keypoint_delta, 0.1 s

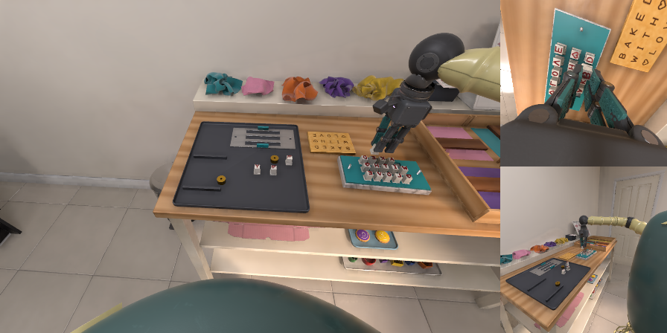R 375 406 468, 0 100 0, 11 0 99, 15. Camera 1353, 0 73 68, 100 0 0

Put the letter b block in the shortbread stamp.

R558506496501501505500501493
